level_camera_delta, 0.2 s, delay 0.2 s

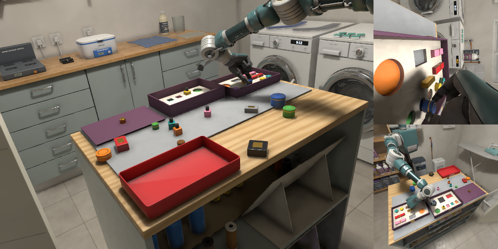R 217 397 1145, 57 76 -32, 50 -1 87, 10, tips 15 29 124, 15 63 126, 7 45 63, -10 42 56, -22 42 51. Base. Camera 449, -5 45 89, 99 10 0

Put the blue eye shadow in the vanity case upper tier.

R501502501494500508490t500511497i502489496m500500500r500500500l500500500 B500500500
